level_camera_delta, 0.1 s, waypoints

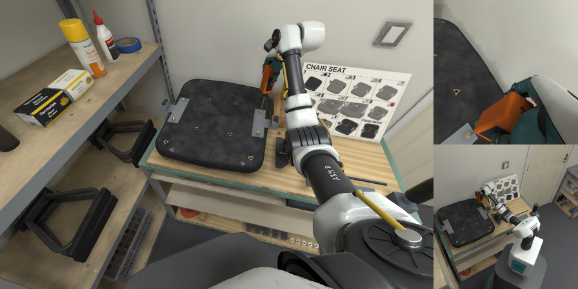R 211 403 664, -4 100 2, -21 -3 98, 36, tips 14 21 124, 23 71 125, 6 71 125, -10 43 56, -22 42 51. Base. Head -20 50. Camera 677, 0 78 63, 100 0 0

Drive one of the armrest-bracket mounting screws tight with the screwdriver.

R500505500500500500485t503533489i498481495m499483494r500499501l501499501 B500500500 E502500
